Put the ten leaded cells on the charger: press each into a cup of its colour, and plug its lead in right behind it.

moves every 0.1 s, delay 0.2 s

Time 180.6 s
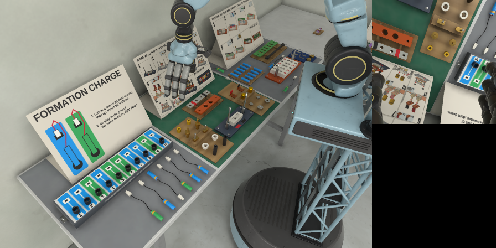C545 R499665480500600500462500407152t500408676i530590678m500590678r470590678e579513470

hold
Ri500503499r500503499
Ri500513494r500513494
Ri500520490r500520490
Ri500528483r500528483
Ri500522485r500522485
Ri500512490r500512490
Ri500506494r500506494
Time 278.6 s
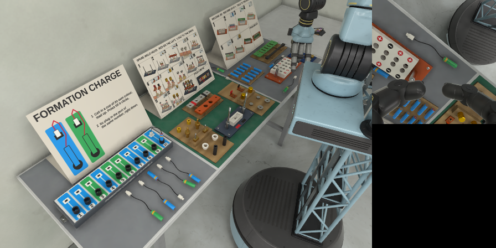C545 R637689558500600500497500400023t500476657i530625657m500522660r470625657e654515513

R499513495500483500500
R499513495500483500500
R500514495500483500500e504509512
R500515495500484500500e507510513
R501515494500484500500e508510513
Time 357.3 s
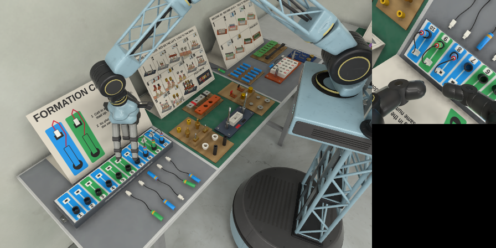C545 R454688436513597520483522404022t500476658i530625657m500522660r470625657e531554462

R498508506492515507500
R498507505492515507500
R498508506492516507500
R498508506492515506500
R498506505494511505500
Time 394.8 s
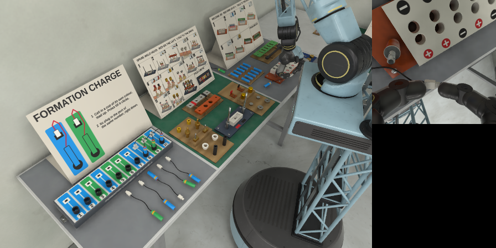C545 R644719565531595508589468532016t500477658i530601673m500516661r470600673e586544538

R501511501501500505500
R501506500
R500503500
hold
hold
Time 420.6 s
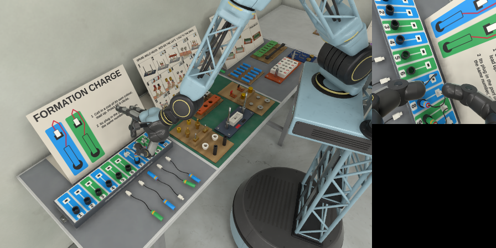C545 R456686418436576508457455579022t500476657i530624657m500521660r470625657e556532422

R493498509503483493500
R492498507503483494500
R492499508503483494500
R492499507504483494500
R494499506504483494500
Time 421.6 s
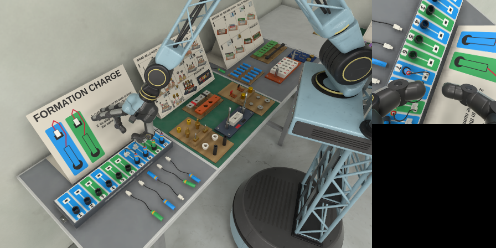C545 R449685425457589486412462528022t500476657i530624657m500521660r470625657e549533448

R496503504505483495500
R496503502505483495500
R495503502505483495500
R495505503506484495500
R495506502506484495500
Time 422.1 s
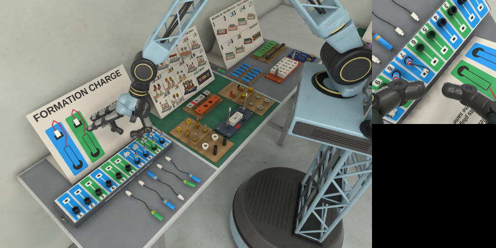C545 R447687426471594484405470494022t500476657i530624657m500521660r470625657e544537454

R496506501506483495500
R496506502506483495500
R496506502506484495500
R496507502506484495500
R496507501506483495500
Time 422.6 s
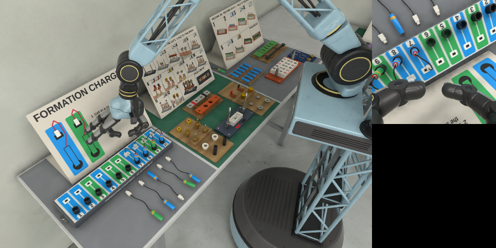C545 R445690427485598488409481462022t500476657i530624657m500521660r470625657e538544455

R496507501507483495500
R497507500507485495500
R498506499505488496500
R498504501504492497500
hold
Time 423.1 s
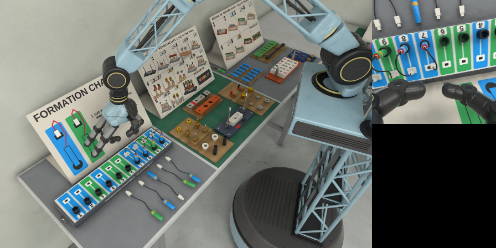C545 R444694428496600496423494436022t500476657i530624657m500521660r470625657e533551453

hold
R500500500500500500500
hold
hold
R499504499
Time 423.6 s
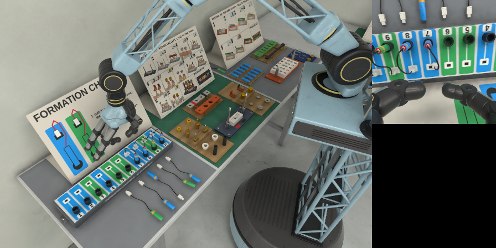C545 R443695428498600498425497434022t500476657i530624657m500521660r470625657e532552452

R499510499
R498518499
R498524500
R499525500
R499522499
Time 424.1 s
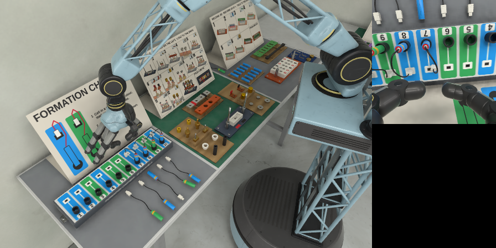C545 R443702428498600498425497434022t500476657i530624657m500521660r470625657e529557451

R500517498
R500511499
R500505500
hold
hold
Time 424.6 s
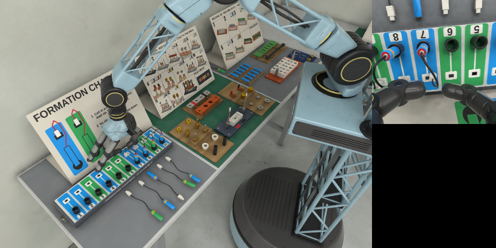C545 R442710427498600498425497434022t500476657i530624657m500521660r470625657e526562450

R500502499t500502500m500498500
R500505499500501500500t500505500m500495500
R500506499500502500500
R500505500500502500500t500504500
R501504500t500501500i500499501m500498499r500498501
R501504500500501500500t500499500i500501500m500499500r500499500
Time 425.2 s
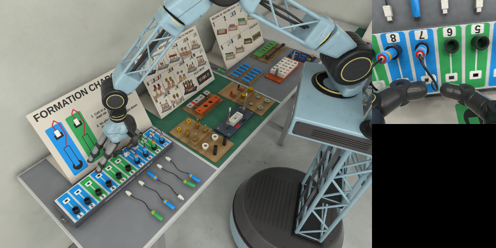C545 R442712427498600498424497435014t500480657i530624657m500517660r470625657e525563450

R500503500r500501499
Rt500501499i500498502m500497499r500499501
Rt500501500i500499501m500500501r500501500
Rm500498499
Rt500501501m500501501r500501499
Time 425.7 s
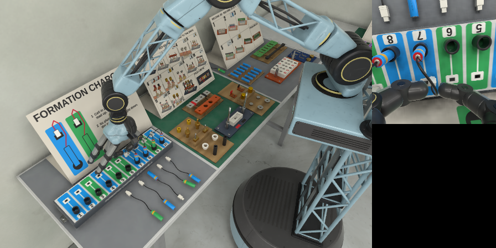C545 R442713427498600498423497436012t500480657i530624658m500515660r470624657e525564449

R501501501i500501499m500501500
R501503501
Rt500501500r500503497
Rr500503497
hold
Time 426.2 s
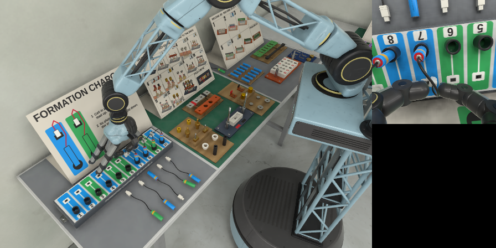C545 R442714427498600498423497436011t500481658i530624658m500516660r470621660e524564449

Ri500502498
Rt500502500m500498500
Rt500505500m500495500
Ri500502498
Rt500504500i500502498m500495500
Rt500500499m500499499
Rt500502498i500500499m500495497r500503498
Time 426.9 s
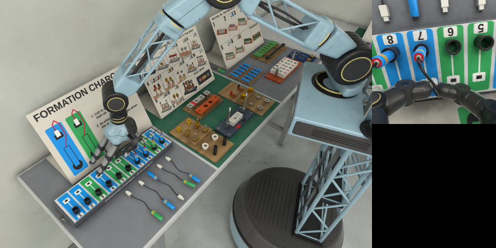C545 R442714427498600498423497436004t500485658i530622659m500513661r470620661e524564449

Rt500503498i500496503m500494497r500498501
Ri500494505r500495504
Ri500495504r500492506
Ri500497502r500492506
Ri500498501r500492506
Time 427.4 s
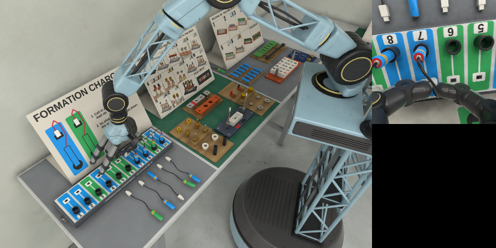C545 R442714427498600498423497436004t500485658i530613667m500512660r470615665e524564449

Ri500499500r500492505
R500499501
R500498502
R501498502500499500500i500505497r500496502
R501499502500497500500r500495502
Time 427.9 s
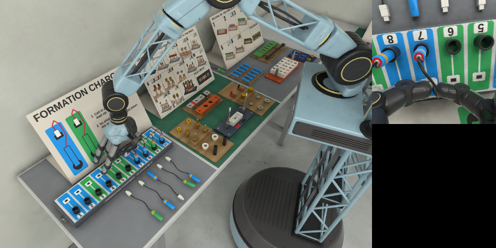C545 R442714427498600498423497436004t500485658i530605672m500512661r470606671e524564450

R500499502499495500500
R499500503499494500500
R500500503500495499500r500499501
R500500503500495499500
R500500502500495500500
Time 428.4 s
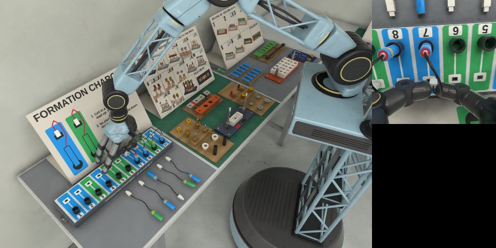C545 R442714429498600497429497430004t500485658i530610669m500512661r470601673e524564452

R500500503500495500500
R501500502500495499500
R500500502500494499500
R500500503500494500500
R500500503499495500500
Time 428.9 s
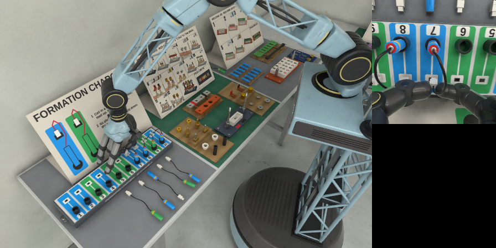C545 R442714430500600497436498423004t500485658i530610669m500512661r470600674e524565455

hold
hold
hold
hold
hold
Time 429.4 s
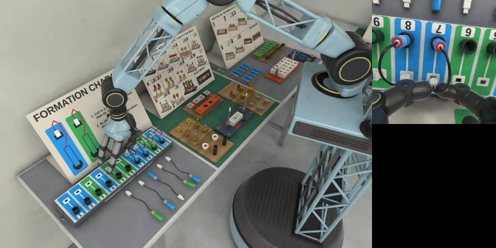C545 R442714430500600496439497421004t500485658i530610669m500512661r470600674e524565456

R500501500
R500503499
R500504500
R500504500
hold
hold
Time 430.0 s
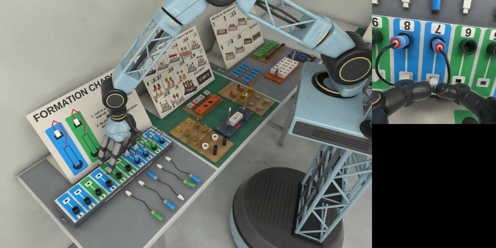C545 R442714430500600496439497421004t500484658i530610669m500512660r470600674e523566456

R500504500t500505498m500493497
R500505500t500507496m500490495
R500506500500500501500t500508496i500500499m500488494r500498501
R500507500i500499500r500496502
R501508500r500496502
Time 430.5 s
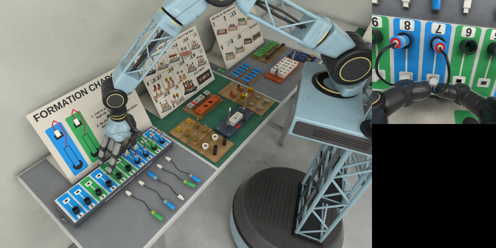C545 R442715430499600496439497421005t500484658i530609670m500512660r470600674e523566456

Ri500502499r500496501
R500509500500500501500
R500510500t500507497m500491496r500499500
R500511500t500505498i500506496m500495498r500505498
Ri500507495m500495499r500510495
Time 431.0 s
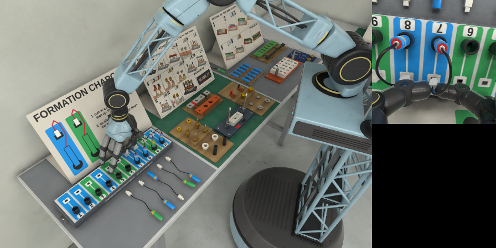C545 R443715431498600497439496421005t500484658i530607671m500512659r470595676e524565456

R499511499i500507495r500512494
Rt500504500i500506495r500510494
R499509498i500505496r500507496
R499509498499499501500
Ri500505496r500503498
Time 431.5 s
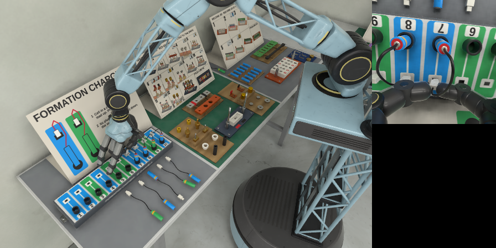C545 R443716431498600497439496421006t500484656i530612668m500513660r470608669e523566456

hold
R499508498500500500500
R499507498
R499504497i500505496r500501500
R499502498
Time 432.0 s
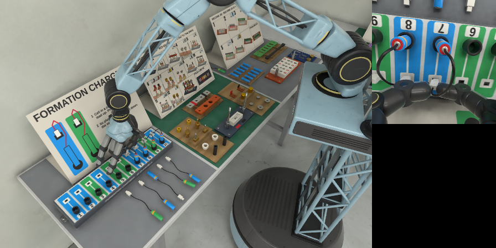C545 R443716431497600497440496420006t500484656i530613667m500513660r470611667e524565456

R500501498
R499499499
R499497499
hold
hold
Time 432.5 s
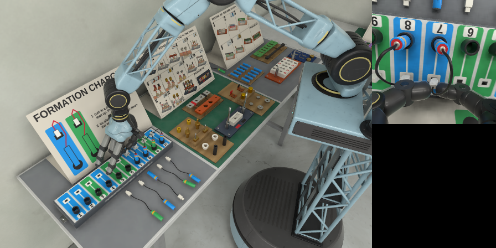C545 R442715430497600497440496420005t500484658i530614666m500512660r470612667e524565456

Rt500505498i500503498m500493497r500498501
hold
Rt500506497i500501499m500492496r500496502
Ri500498501m500491495r500495503
R500500501t500507496i500497502m500490494r500494504
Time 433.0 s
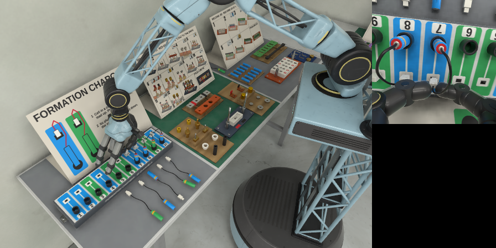C545 R442714430497600496440495420004t500484659i530616665m500512661r470609668e524565456

R501500501i500494504m500489494r500494504
Rt500508496i500492505r500494503
R501500501t500508495i500492505m500488493r500495502
Ri500493504m500487493r500495502
Ri500493504r500495502
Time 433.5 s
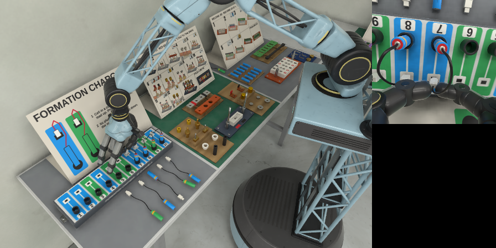C545 R443714431497600496440495420004t500485659i530607670m500512661r470600673e524564456

hold
Ri500495503r500497502
hold
R500501500
R500502500
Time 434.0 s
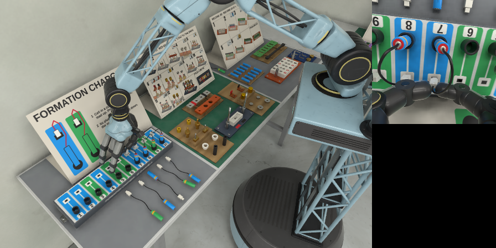C545 R443714431497600496440495420004t500485659i530599675m500512661r470596676e524564456

R500503500
hold
R499503500
R499503499
R499504499
hold
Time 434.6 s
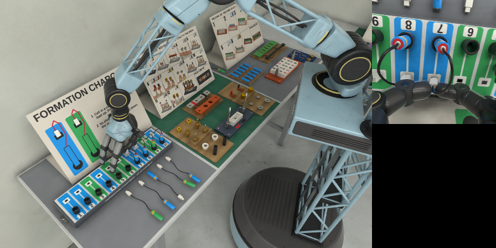C545 R443715431497600496440495420004t500484658i530598675m500512660r470595676e524565456

hold
R499503499
hold
R498503498
hold
hold
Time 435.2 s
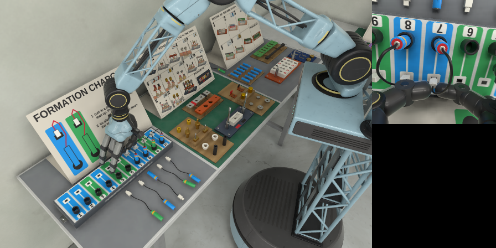C545 R442715431497600497440496420004t500484658i530598675m500512660r470595676e524565456

hold
R499505499
R499506499
hold
R500507500
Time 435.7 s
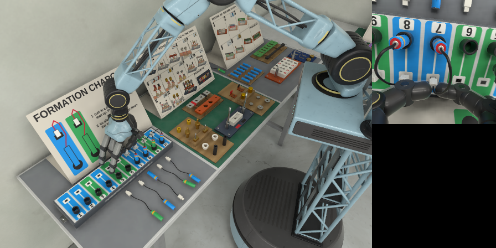C545 R442715430497600497440496420004t500484658i530598675m500512660r470595676e524565456

R500508500
R500506500
R500506500
hold
R500505500
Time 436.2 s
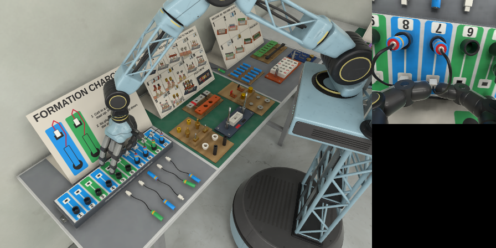C545 R442716430497600497440496420004t500484658i530598675m500512660r470595676e523566456

hold
hold
R500506500t500509496m500487493r500499500
hold
R501507499
hold
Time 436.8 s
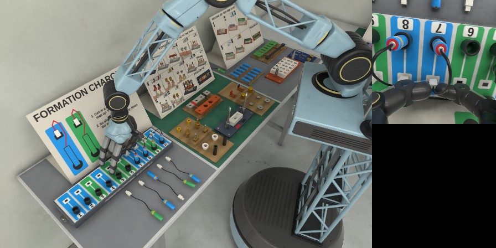C545 R442716430498600497440496420004t500484658i530598675m500512660r470594676e523566455

hold
R501505499
R501503499
R501502499
R501500500
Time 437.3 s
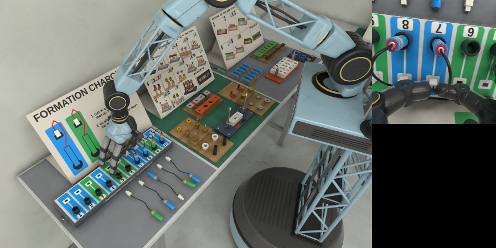C545 R442716430498600497440496420004t500484658i530598675m500512660r470594676e523566455

R500499499
R500497499
hold
R500498500
hold
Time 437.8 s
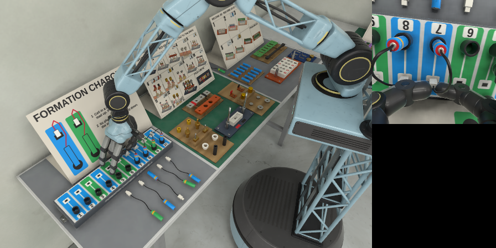C545 R442716430498600497440496420004t500485659i530598675m500512661r470594676e524566456

hold
Rt500508495i500502498m500488492r500503499
Rt500501498i500512492m500497496r500514493
Rt500494500i500520487m500506498r500523486
Rt500491501i500523484m500510499r500522486
Rt500490501i500517488m500511501r500516489
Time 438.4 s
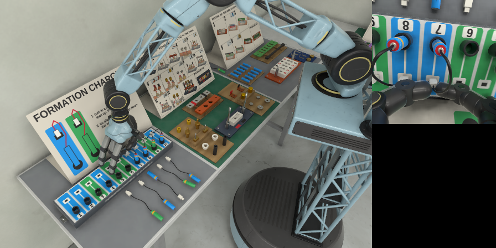C545 R442716430497600496440495420005t500484658i530608669m500512659r470606671e524565456

Rt500492499m500506501r500510492
Rt500494499r500506495
Rt500495499r500503497
hold
hold
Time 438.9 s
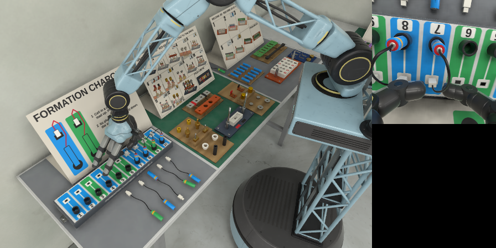C545 R442715430497600496440495420023t500475657i530625657m500522660r470624657e524565456

hold
hold
Rt500498502
hold
Rt500499502
hold
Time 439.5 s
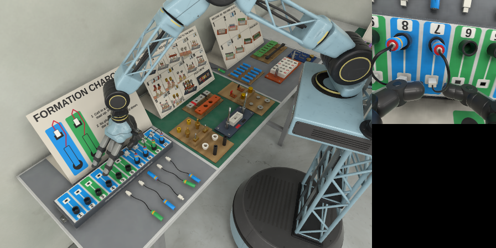C545 R442715430497600496440496420023t500475658i530625657m500522660r470624657e524565456

hold
R500491501t500499501
R500480501t500500501
R500464501500501500500
R500454500500503500500t500501500
R503451501500508500500
R508456503500513500500t500501499
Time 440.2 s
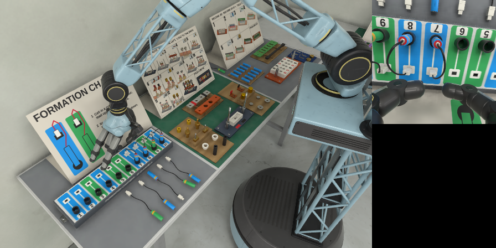C545 R442702430497600497438495422023t500475659i530625657m500522660r470624657e529557456

R510465505500517500500
R512475506499519499500
R513484507499519499500
R514489509500519500500
R515493511500519500500
